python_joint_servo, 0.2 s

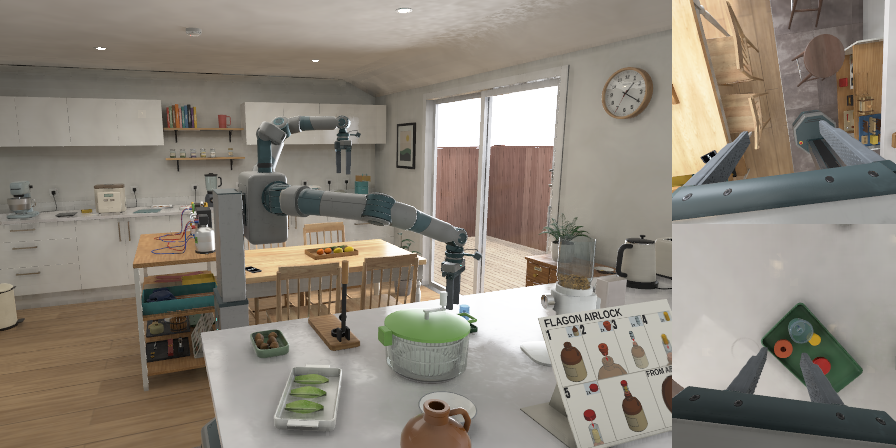R joints 92 59 -116 69 -80 68 -120, 634 -587 84, 0 0 -100, -80 -60 0, 61. L joints -26 142 40 91 135 -90 32, 551 331 538, 0 0 -100, 0 -100 0, 128. Torso joints 854. Base. Camera -362 -2002 680, 34 92 -17, 94 -35 -1
right.servo_j([1.612, 1.036, -2.027, 1.202, -1.393, 1.187, -2.090])
right.gripper.move(0.061)
left.servo_j([-0.456, 2.474, 0.705, 1.593, 2.352, -1.577, 0.552])
left.gripper.move(0.128)
torso.move(0.854)
base.move(0.000, 0.000, 0.000)

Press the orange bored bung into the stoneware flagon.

right.servo_j([1.540, 1.009, -2.020, 1.159, -1.389, 1.128, -2.104])
